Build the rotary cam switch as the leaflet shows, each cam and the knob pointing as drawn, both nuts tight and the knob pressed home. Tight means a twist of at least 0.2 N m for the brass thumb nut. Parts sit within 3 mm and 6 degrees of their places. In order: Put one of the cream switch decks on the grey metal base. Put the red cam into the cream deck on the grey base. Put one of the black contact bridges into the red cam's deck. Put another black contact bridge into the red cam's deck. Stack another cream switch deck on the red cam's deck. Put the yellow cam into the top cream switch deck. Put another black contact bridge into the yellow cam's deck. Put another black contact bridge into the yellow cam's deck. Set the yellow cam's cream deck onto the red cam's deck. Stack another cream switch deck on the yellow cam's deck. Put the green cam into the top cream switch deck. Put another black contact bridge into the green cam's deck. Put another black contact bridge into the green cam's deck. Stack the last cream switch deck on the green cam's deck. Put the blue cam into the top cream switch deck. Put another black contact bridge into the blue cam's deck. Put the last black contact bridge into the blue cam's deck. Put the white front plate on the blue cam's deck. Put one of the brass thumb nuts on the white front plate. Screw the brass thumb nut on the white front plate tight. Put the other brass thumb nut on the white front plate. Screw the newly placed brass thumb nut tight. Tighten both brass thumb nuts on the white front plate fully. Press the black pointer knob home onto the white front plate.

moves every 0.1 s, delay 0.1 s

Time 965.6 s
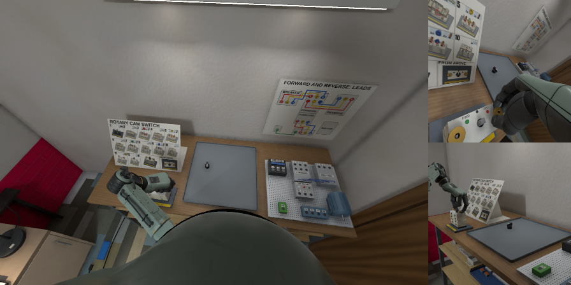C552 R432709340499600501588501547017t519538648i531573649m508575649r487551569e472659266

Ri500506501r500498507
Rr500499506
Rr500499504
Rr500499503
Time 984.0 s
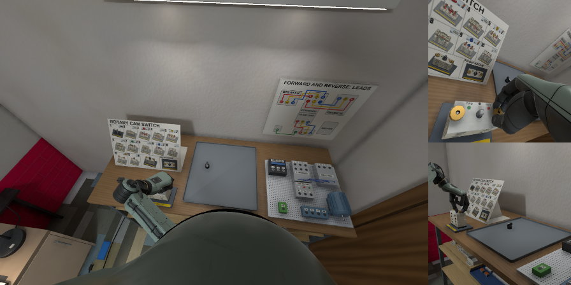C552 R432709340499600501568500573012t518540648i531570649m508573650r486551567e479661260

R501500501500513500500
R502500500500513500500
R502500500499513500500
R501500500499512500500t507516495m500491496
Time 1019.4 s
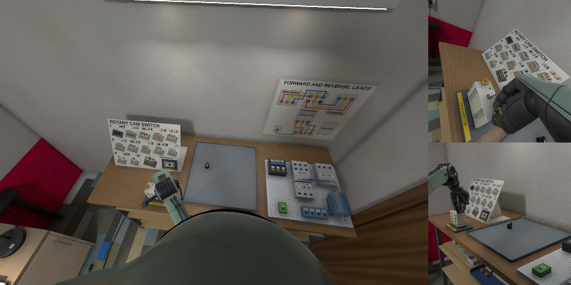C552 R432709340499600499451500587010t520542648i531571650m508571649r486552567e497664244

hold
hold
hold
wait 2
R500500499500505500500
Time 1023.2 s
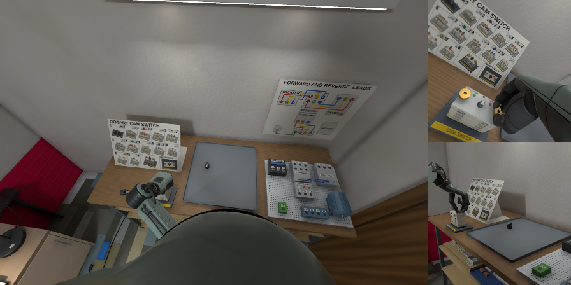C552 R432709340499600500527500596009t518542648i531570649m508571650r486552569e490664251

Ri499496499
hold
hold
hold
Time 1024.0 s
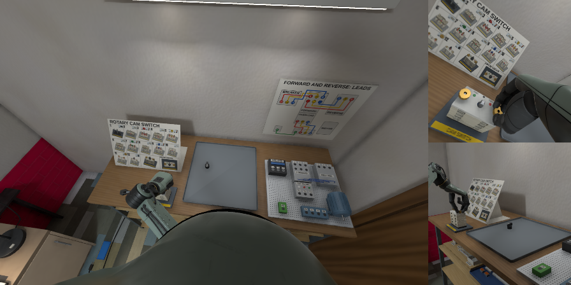C552 R432709340499600500527500596009t517542648i530570649m508571650r487552568e490664251

hold
hold
Rt502508498m499494498
Ri499497499
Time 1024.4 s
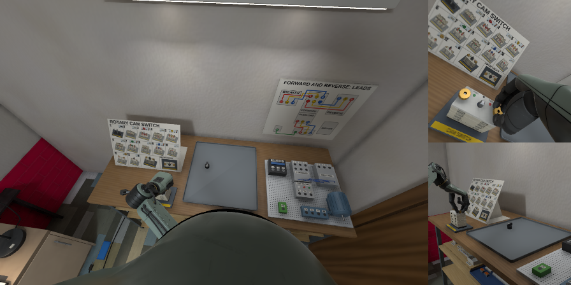C552 R432709340499600500527500596009t517542647i531570649m509571650r487552568e490664251

Ri499496499
hold
R500501500500501500500t503507498
R500500500500505500500t503506499i499497499m500495498
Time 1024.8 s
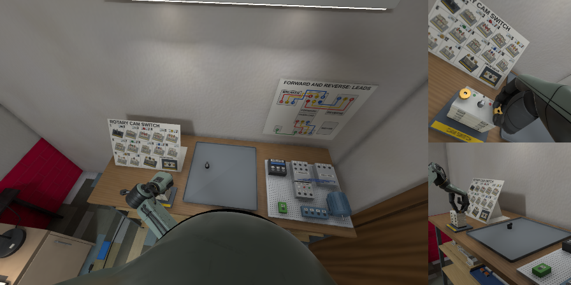C552 R432709340499600500527500596008t518543647i531570650m508570650r487552568e490664251

R500500500500509500500t502506499
R499500501500512500500t501504499i499498499m500497498
R499501501500513500500t502503500i499499500m500497499r500500501
R500501500500513500500r500499502
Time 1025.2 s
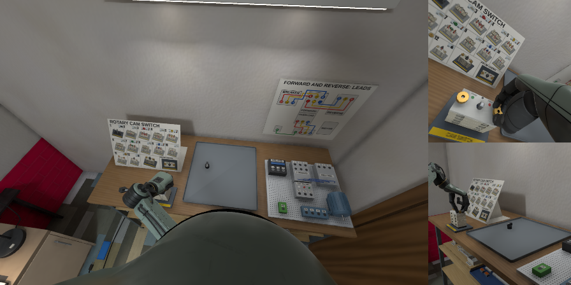C552 R432709340499600500538500592009t517542648i531569649m508571650r487552568e488663253

R500500500500514500500t503505499i499498500
R500501500499514500500t502505499
R500501500499514499500t501501500i500499500m500497499r500499502
R500501500500515499500r500499505
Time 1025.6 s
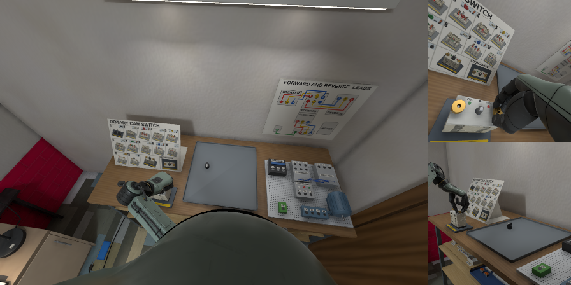C552 R432709340498600501559501581011t519541649i531571650m508571651r487551570e481662258

R499501501500515500500r500499506
R499501501500514500500r500499505
R499501501499513500500m500498499r500499503
R499501501499513500500r500499502
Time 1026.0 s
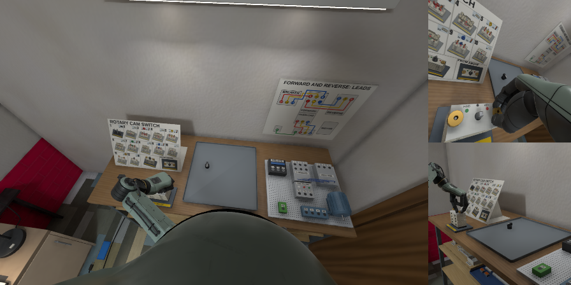C552 R432709340499600501575500566012t519540649i531571650m508571650r487549576e476661262

R500501501500512500500
R500501500500511500500r500500501
R499501500500509500500
Rm501499499
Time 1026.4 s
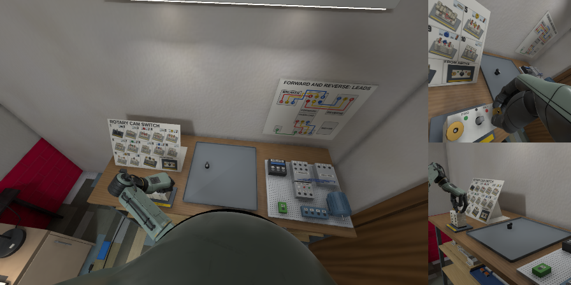C552 R432709340499600501586500551012t519540649i531571650m508571650r487548578e472659265

R500501500499501500500m501497499
R500501500
hold
hold
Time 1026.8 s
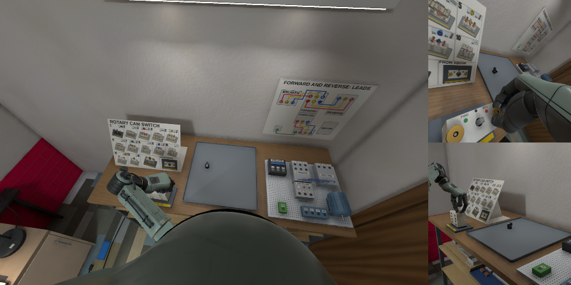C552 R432709340499600501587500549012t519540649i531571651m509571650r487548578e472659266

Ri499498499
hold
hold
hold
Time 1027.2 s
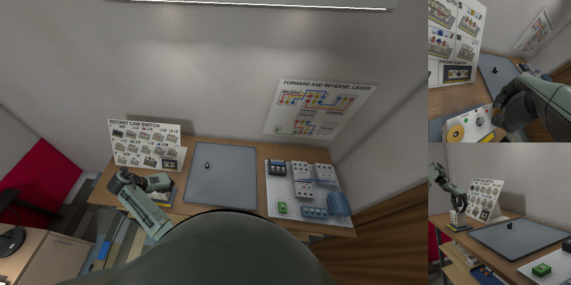C552 R432709340499600501587501549012t519540649i531571650m509570650r487548578e472659266

hold
hold
hold
Ri500499500m500499500
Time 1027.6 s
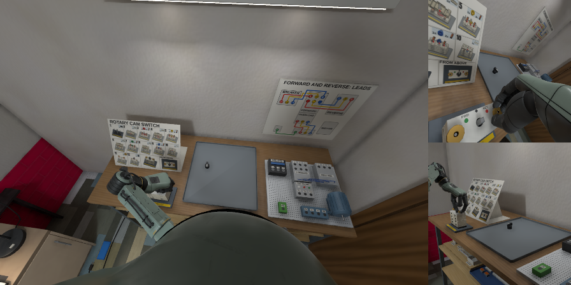C552 R432709340499600501587500549012t519540649i531571650m509571650r487548578e472659266

Rm499497499
hold
hold
hold
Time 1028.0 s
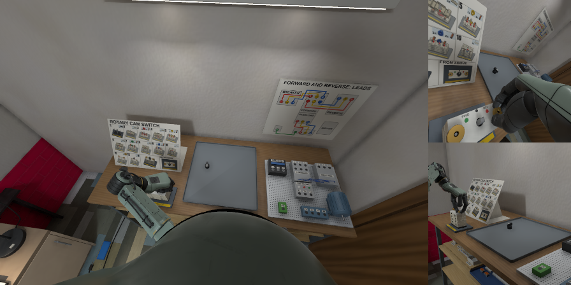C552 R432709340499600501587501549012t519540649i532571650m508571650r487548578e472659266

Rm501499499
Rm501496499
hold
hold
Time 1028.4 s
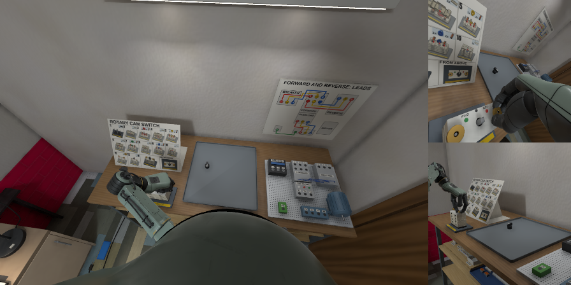C552 R432709340499600501587500549013t519540649i532571650m508572651r487548578e472659266

hold
hold
hold
hold
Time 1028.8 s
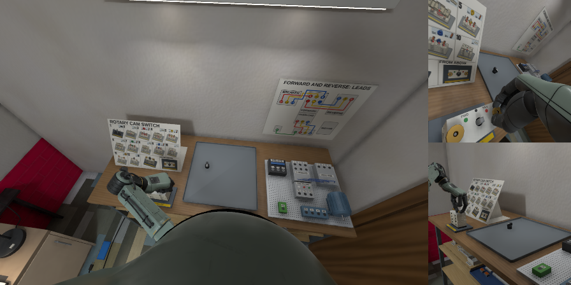C552 R432709340499600501587500549011t519540649i532571650m508570650r487548578e472659266

hold
Rm500500499
Rm500498499
hold
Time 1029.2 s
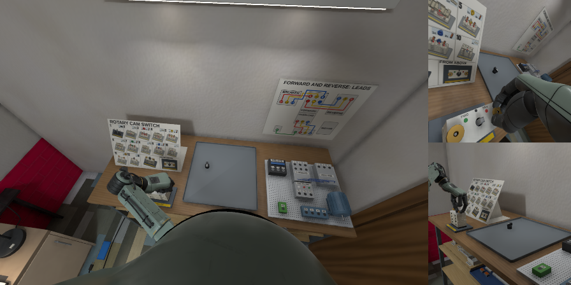C552 R432709340499600501587500549011t519540649i532571650m508570650r487548578e472659266

hold
hold
Rt500500499i499500500m500499500
Rt500496500i499504500m500504500r500500501
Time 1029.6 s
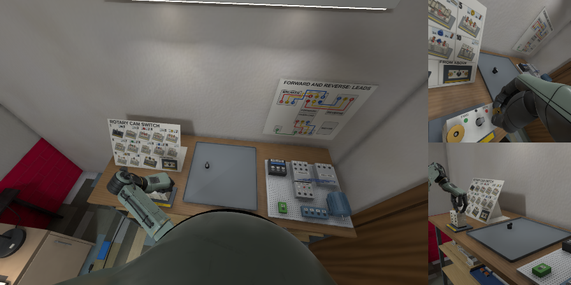C552 R432709340499600501587500549011t519541649i531570650m508571650r487548578e472659266

Rt500493500i500509500m500508500r500500502
Rt501493500i500509499m500509499
Ri500506500
hold
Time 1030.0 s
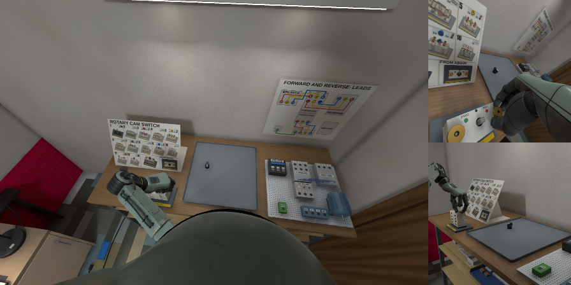C552 R432709340499600501587500549025t519534649i531578650m508578650r487548580e472659266

hold
Rt500499500
hold
hold
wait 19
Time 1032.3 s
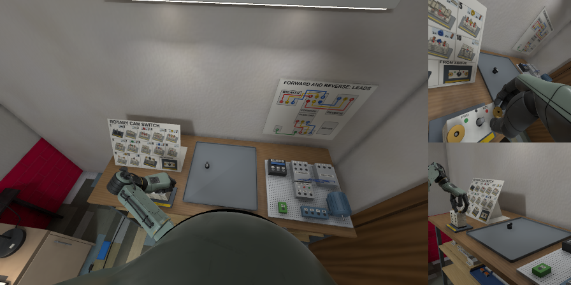C552 R432709340499600501587500549030t520532649i531581650m508581650r487548580e472659266

hold
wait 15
R500501500500495500500
R500500500500490500500
R500500500500488500500
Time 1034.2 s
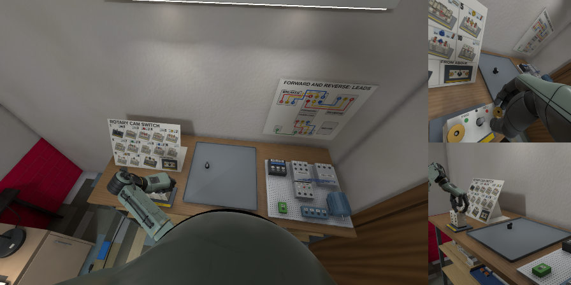C552 R432709340499600501586500552030t520532649i531581650m508581650r487548580e473659265

R501500500500487500500
R500500500500486500500
R500500499500486500500
R500500499500485501500
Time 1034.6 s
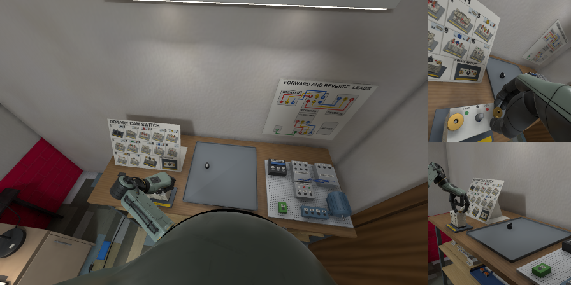C552 R432709340499600500574500568030t520532649i531581650m508581650r487548580e477661261

R501500500500484501500
R501500500501484500500
R501500499501484500500
R500500499500483500500
